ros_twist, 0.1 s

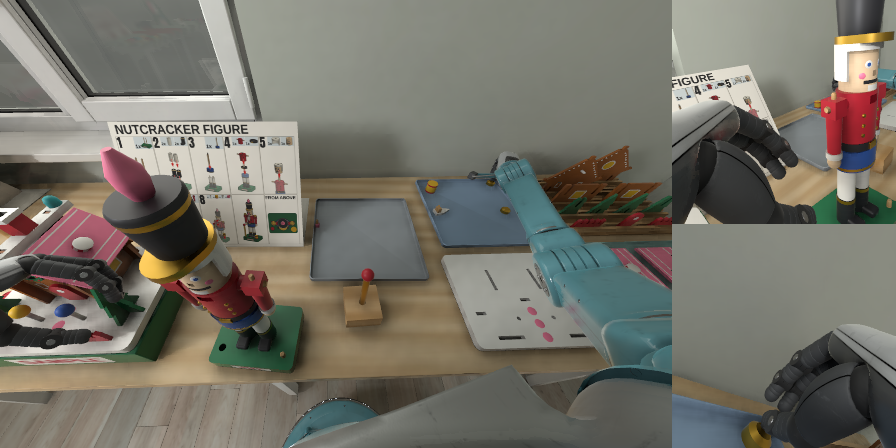R 605 -702 35, 33 -38 -86, 57 -65 50, 7, tips 15 38 123, 24 60 125, 7 60 125. L 337 240 201, -25 -62 -74, -75 61 -26, 36, tips 15 -22 124, 24 -72 125, 6 -72 126. Base. Head -16 48. Camera 155 -21 483, 64 -18 -74, -28 -96 0

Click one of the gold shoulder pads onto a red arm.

right_twist: {linear: {x: -0.037, y: 0.058, z: 0.000}, angular: {x: 0.00, y: 0.00, z: 0.00}}
right_gripper: {position: 0.014}
right_thumb: {thumb_x: 0.000, thumb_y: 0.000, thumb_z: 0.000}
right_index: {index_x: 0.000, index_y: 0.000, index_z: 0.000}
right_middle: {middle_x: 0.000, middle_y: 0.000, middle_z: 0.000}
left_twist: {linear: {x: 0.000, y: 0.000, z: 0.000}, angular: {x: 0.00, y: 0.00, z: 0.00}}
left_gripper: {position: 0.036}
left_thumb: {thumb_x: 0.000, thumb_y: 0.000, thumb_z: 0.000}
left_index: {index_x: 0.000, index_y: 0.000, index_z: 0.000}
left_middle: {middle_x: 0.000, middle_y: 0.000, middle_z: 0.000}
cmd_vel: {linear: {x: 0.000, y: 0.000}, angular: {z: 0.00}}
head: {pan: 0.00, tilt: 0.00}
